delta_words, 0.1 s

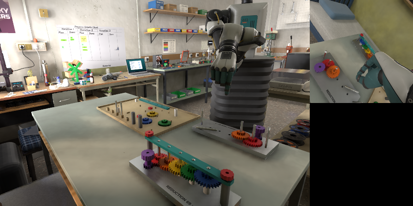R 245 160 628, -2 100 -3, -44 -4 -90, 0, tips 17 41 123, 17 51 124, 6 45 63, -10 43 56, -22 42 51. Base. Camera 1160, -1 30 95, 100 3 0

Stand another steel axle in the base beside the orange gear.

R left 16 up 3 away 10 tipaway 0 open 1t499501501i500500501m500499511r500497510l501497509 B500500500
